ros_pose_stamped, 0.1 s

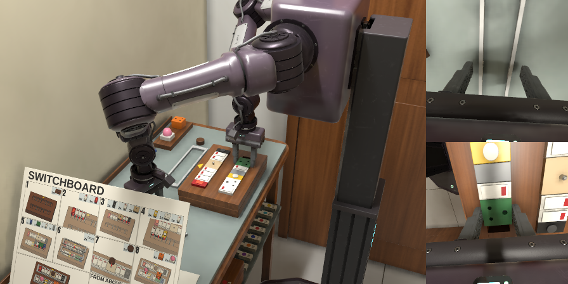R 249 -91 82, 0 0 -100, 100 2 0, 44. L 420 214 56, -1 0 -100, 29 96 -1, 74. Base. Camera -170 1081 935, 35 -77 -53, -91 -40 -1
right_pose: {position: {x: 0.2491, y: -0.0906, z: 0.0818}, orientation: {x: -0.699, y: -0.715, z: 0.000, w: 0.001}}
right_gripper: {position: 0.0445}
left_pose: {position: {x: 0.4195, y: 0.2138, z: 0.0557}, orientation: {x: -0.148, y: -0.989, z: 0.002, w: 0.002}}
left_gripper: {position: 0.0737}
base: {forward: 0.0000, left: 0.0000, turn_left: 0.000}

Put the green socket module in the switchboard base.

right_pose: {position: {x: 0.2487, y: -0.0906, z: 0.0823}, orientation: {x: -0.699, y: -0.715, z: 0.001, w: 0.001}}
right_gripper: {position: 0.0585}
left_pose: {position: {x: 0.4194, y: 0.2138, z: 0.0560}, orientation: {x: -0.148, y: -0.989, z: 0.002, w: 0.002}}
